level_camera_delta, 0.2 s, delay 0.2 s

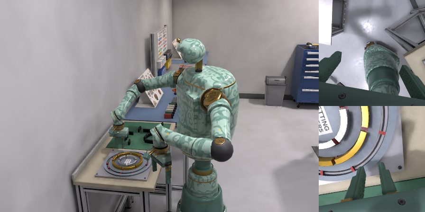R -273 886 1668, -1 100 0, -99 -1 16, 25. L -14 781 1178, 0 100 0, -52 0 86, 110. Base. Camera 1804, -1 35 94, 100 3 0

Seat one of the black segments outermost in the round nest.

R524500588500495500500 L500500500500500500500
